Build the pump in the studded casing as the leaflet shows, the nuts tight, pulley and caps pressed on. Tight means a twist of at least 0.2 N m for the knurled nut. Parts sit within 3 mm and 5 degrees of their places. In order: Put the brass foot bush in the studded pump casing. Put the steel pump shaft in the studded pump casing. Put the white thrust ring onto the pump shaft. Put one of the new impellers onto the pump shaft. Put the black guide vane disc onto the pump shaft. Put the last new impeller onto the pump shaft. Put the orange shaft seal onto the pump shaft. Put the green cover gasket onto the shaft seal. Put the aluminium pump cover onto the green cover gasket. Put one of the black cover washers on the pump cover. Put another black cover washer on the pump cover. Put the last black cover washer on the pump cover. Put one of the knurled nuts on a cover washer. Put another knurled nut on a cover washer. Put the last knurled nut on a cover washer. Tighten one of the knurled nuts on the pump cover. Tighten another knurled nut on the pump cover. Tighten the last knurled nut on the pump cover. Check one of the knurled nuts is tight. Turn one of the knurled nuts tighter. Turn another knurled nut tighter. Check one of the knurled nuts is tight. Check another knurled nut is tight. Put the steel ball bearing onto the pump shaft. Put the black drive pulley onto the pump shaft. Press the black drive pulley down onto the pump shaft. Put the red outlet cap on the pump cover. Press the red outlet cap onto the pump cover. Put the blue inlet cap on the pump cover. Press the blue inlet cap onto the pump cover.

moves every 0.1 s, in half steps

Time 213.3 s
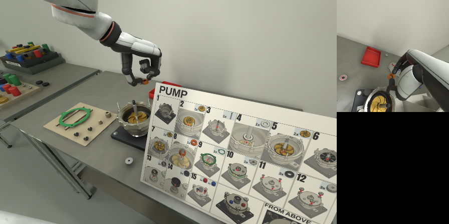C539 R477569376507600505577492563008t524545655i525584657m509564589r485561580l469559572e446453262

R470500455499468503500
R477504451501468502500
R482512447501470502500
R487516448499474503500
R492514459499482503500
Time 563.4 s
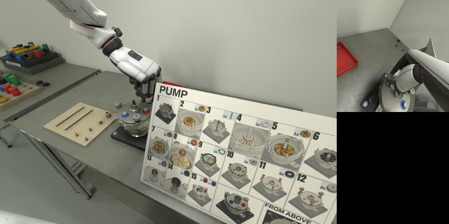C539 R479582370501600501596499473006t520548676i522587678m509563589r486560580l469559572e445462285

R500498500498526501500
Rt505512497m500501500r499501499
R501498497500502500500
hold
hold
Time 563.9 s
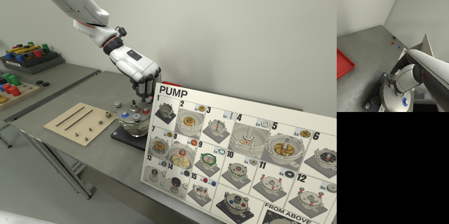C539 R478582370501600500594499466007t521548676i522587678m509564589r485561579l469559572e445464289

R502498499500510500500
R501498497500522500500
R500498500500532500500
R502498499501540502500
R502498499501546502500
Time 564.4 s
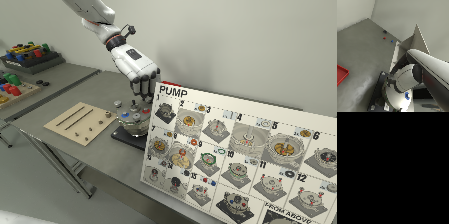C539 R478582370501600500581499441007t521548676i522587678m509564589r485561579l469559572e446467294

R500498500498546501500
R500498500498546501500
R501498497500544500500
R501498497500536500500
R501498497501524502500
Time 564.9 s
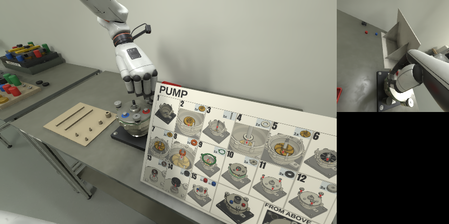C539 R478582370501600499553499415007t521548676i522588678m509564589r485561579l469559572e449474302

R501498497501514502500
hold
hold
R500498500500510500500
R500498500500520500500
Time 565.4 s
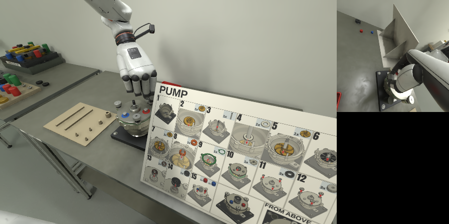C539 R478582370501600499545499411007t521548676i522588678m509564589r485561579l469559572e450476303

R501498497500532500500
R501498497500542500500
R502498499501546502500
R502498499501542502500
R501498497501534502500t500511497
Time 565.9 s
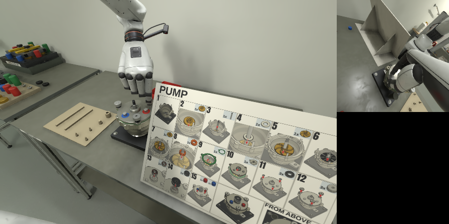C539 R478582371501600499509499400005t522549676i522586678m509564589r485561579l470559572e455481308

R501498497500526500500
R501498497500514500500
hold
Rt503511497
hold
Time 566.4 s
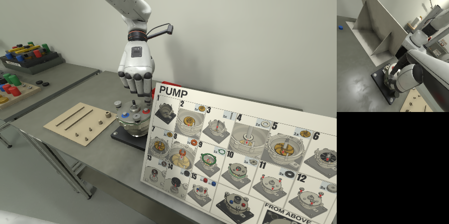C539 R478582371501600499500499400005t520549676i522586678m509564589r485561579l470559572e456482308

hold
hold
R499498498
R496498497
hold
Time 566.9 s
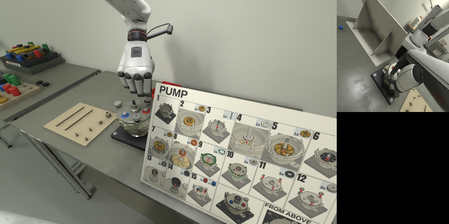C539 R478582371501600499500499400005t521549676i522586678m509564589r485561579l470559572e456482308

hold
R499498498
R499498498501502502500
R499498498501512502500
R499498498500526500500
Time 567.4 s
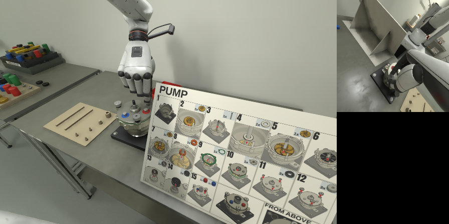C539 R478582371500600499494499400005t521549676i522586678m509564589r485561579l470559572e457482308

R499498498500538500500
R499498498500546500500t503511497
R499498498501544502500
R496498497501532502500
R498498496503516501500
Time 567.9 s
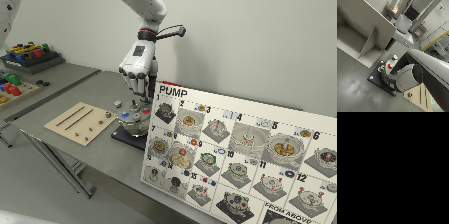C539 R478582371500600498460499409005t521549676i522586678m509564589r485561579l470559572e462484309

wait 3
Rt501506499i500495499
R499498498500500500500t500499500i500499500
Ri500501500
Rt500499500i500502500
Rt500498500i500502500
Rt500497500i500503500
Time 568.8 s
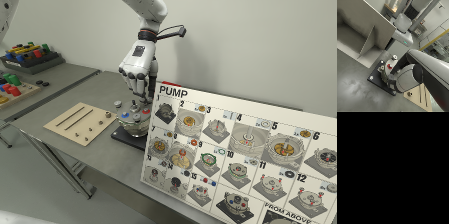C539 R477582371500600499459499409009t521546677i522589678m509564589r485561579l470559572e462484308

Rt500493500i499505500m500498506r500498505l500498505
Rm500499508l500498504
Ri499502500m500499508r501497510l501497508
Rr500499508l500498508
R499494498m500500503r500499508
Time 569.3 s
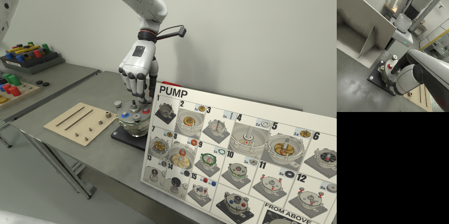C539 R477582371500600499459499409017t521540677i521593678m509562598r486558590l470556582e462484308

R499488498m500500503r500499505l500500504
R501478497500496500500m500500503l500500502
R502468499500488500500m499500503
R501470502500488500500m499500503
Rm500500503
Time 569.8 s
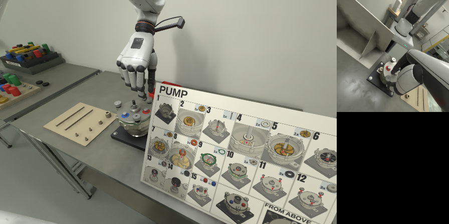C539 R477576371500600499465499406017t521540677i521593678m509562602r486557593l470556584e461482307

Rm500500503
Rm500500503
hold
R500496496500496500500
R499492494500490500500
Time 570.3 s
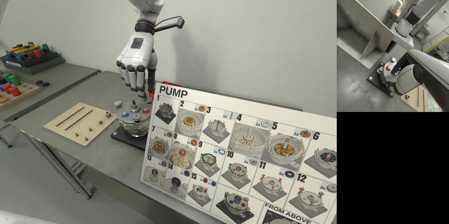C539 R477576371500600499467499406017t521540677i521593678m509562605r486557593l470556584e461482308

R498488492500484500500
R500484491500480500500
R500478487500474500500
R498476483499468498500
R495480482499466498500
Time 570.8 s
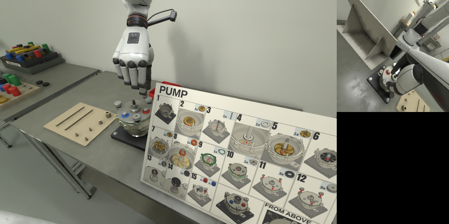C539 R477571368500600500491500400017t521540677i521593678m509562605r486557593l470556584e457478304

R495486482500466500500
R495490482500464500500
R497494481499464498500
R494498480497466499500
R491500478497466499500
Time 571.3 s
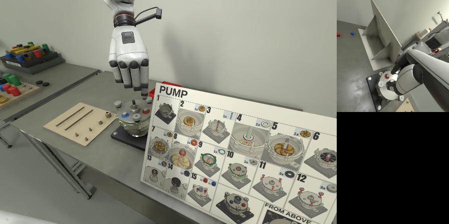C539 R476569363500600499525499403017t521540677i521593678m509562605r486557593l470556584e452471298

R488498477499466498500
R488496477500464500500
R488496477500466500500
R487498475499466498500
R487500475499466498500
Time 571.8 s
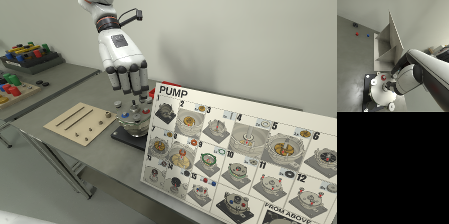C539 R472569357501600499556499417017t521540677i521593678m509562605r486557593l470556584e447464288

R489498474500466500500
R490498476500466500500
R489498474500466500500
R490498476500464500500
R493498477500464500500
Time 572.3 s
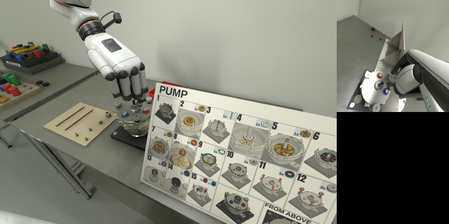C539 R469570351501600500581500441017t521540677i521593678m509562605r486557593l470556584e444457276

R497500477499466498500
R499504476499466498500
R501508475500466500500
R503512476500466500500
R506516481500468500500
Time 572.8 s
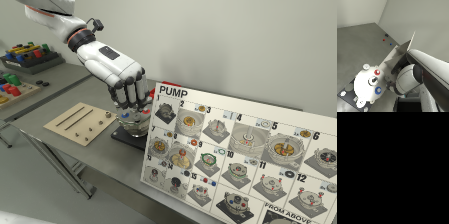C539 R470572345501600500596499471017t521540677i521593678m509562605r486557593l470556585e443453264

R507518487500472500500
R508520494500478500500
R508520498502486499500
R504514500502494499500
R501506497
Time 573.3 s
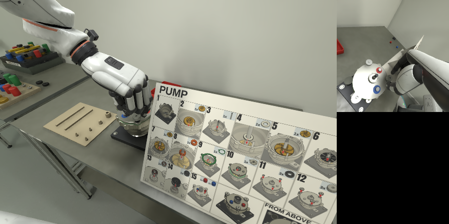C539 R471577344501600500599499486017t521540677i521593678m509562605r486557593l470556584e443452261

R501500497
hold
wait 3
R503498501
hold
R502500499
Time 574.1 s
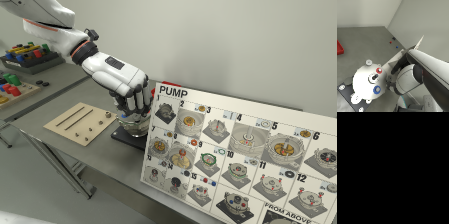C539 R471577344501600500599499485017t521540677i521593678m509562605r486557593l470556584e443452261

hold
hold
R501504497
R501510497
R499514498
